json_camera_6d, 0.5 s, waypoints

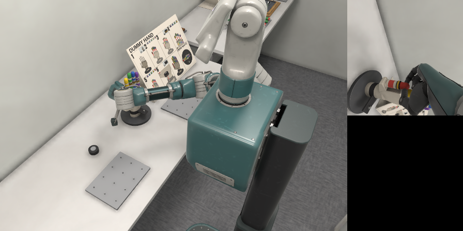R -214 -82 1322, 33 3 94, -87 -39 31, 2, tips 17 34 106, 18 58 107, 6 45 63, -10 43 56, -22 42 51. Base. Camera 1809, 0 -70 -71
{"arm": {"position": [-0.214, -0.082, 1.322], "rotation": [-0.374, 0.922, 0.102, -0.868, -0.387, 0.311], "gripper": 0.002, "thumb": [0.017, 0.034, 0.106], "index": [0.018, 0.058, 0.107], "middle": [0.006, 0.045, 0.063], "ring": [-0.010, 0.043, 0.056], "little": [-0.022, 0.042, 0.051]}, "base": [0.000, 0.000, 0.000]}

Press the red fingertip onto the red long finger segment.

{"arm": {"position": [-0.214, -0.086, 1.320], "rotation": [-0.374, 0.921, 0.106, -0.867, -0.388, 0.313], "gripper": 0.000, "thumb": [0.019, 0.046, 0.100], "index": [0.021, 0.045, 0.100], "middle": [0.006, 0.045, 0.062], "ring": [-0.011, 0.043, 0.056], "little": [-0.021, 0.042, 0.051]}, "base": [0.000, 0.000, -0.001]}
